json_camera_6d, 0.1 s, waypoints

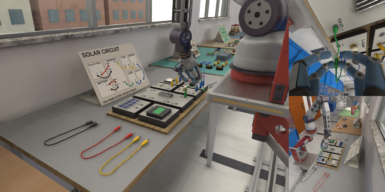R 249 -78 1083, 35 76 55, -61 -26 75, 22, tips 18 -20 130, 18 18 128, -18 10 144, -18 -13 145. Base. Camera 451, -1 -93 -37
{"arm": {"position": [0.249, -0.078, 1.083], "rotation": [-0.715, 0.592, -0.371, -0.608, -0.264, 0.749], "gripper": 0.022, "thumb": [0.018, -0.020, 0.130], "index": [0.018, 0.018, 0.128], "middle": [-0.018, 0.010, 0.144], "ring": [-0.018, -0.013, 0.145]}, "base": [0.000, 0.000, 0.000]}

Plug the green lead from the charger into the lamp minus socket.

{"arm": {"position": [0.249, -0.074, 1.085], "rotation": [-0.791, 0.555, -0.258, -0.476, -0.293, 0.829], "gripper": 0.022, "thumb": [0.018, -0.020, 0.130], "index": [0.018, 0.017, 0.128], "middle": [-0.018, 0.001, 0.140], "ring": [-0.019, -0.005, 0.142]}, "base": [0.000, -0.001, 0.000]}
